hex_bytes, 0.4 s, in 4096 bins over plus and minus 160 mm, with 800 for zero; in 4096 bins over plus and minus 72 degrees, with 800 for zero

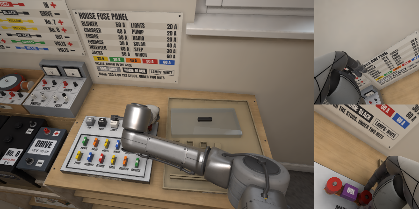R -56 651 440, 0 100 -1, 30 1 95, 18, tips 15 27 134, 16 76 135, 7 47 79, -11 43 71. L -248 92 437, 0 100 0, -2 0 -100, 104, tips 9 10 133, 25 -112 135, 7 -113 135, -11 -113 131. Base. Camera 711, -2 76 65, 100 3 0

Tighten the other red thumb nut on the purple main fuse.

7F17FA7E28027F93F0D208008008008008008008008008008008008008138037FE800800800000800800800800800800800800800800800800800800800
